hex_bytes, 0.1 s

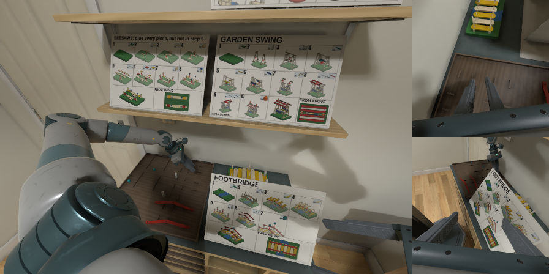R 272 398 123, -53 71 47, 66 0 75, 113. L -77 648 586, 50 86 6, 12 0 -99, 25. Base. Head 42 36. Camera 741, 0 59 81, 100 0 0

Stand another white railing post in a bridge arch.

8008008008008008001EE71F7E57B97E580382DCE4800800800800800
